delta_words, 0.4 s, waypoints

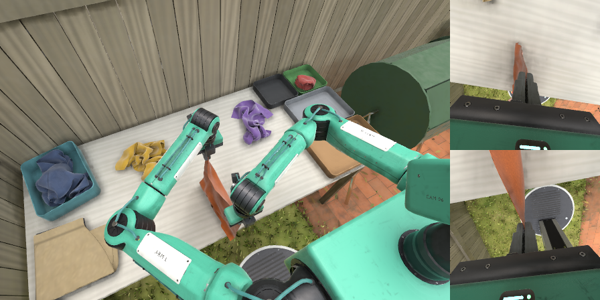R 67 799 228, -2 100 -1, 90 2 44, 2. L -54 798 471, -2 100 -1, 90 2 44, 2. Base. Camera 1067, 2 85 53, 100 -2 0

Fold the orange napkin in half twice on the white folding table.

R right 34 down 33 away 16 tipaway 1 tipright 1 close 2 L right 34 down 32 away 17 cw 1 tipright 1 close 1 B501501501
